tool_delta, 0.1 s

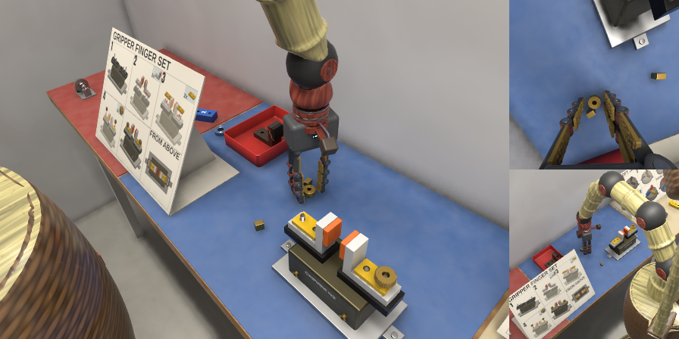R 69 530 537, 0 100 0, -95 0 -30, 40. Camera 554, -6 66 75, 100 9 0

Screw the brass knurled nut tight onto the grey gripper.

R501501500500500500474
